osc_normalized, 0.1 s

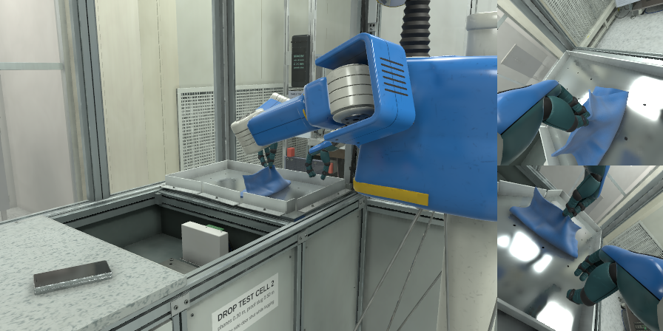R 455 -279 58, 5 -1 -100, 100 -7 5, 30, tips 15 24 125, 21 69 126, 4 69 126. L 583 -168 98, -15 5 -99, -95 28 15, 0, tips 12 -40 124, 22 -47 125, 4 -48 126. Base. Camera -297 1019 418, 62 -75 -21, -77 -63 -1

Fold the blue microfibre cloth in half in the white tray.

[0.000, 0.000, 0.000, 0.000, 0.000, 0.000, 0.38, 0.000, 0.000, 0.000, 0.000, 0.000, 0.000, 0.000, 0.000, 0.000, -0.067, -0.013, 0.005, 0.007, 0.017, -0.078, 1.00, 0.000, 0.000, 0.000, 0.000, 0.000, 0.000, 0.000, 0.000, 0.000, 0.000, 0.000, 0.000]
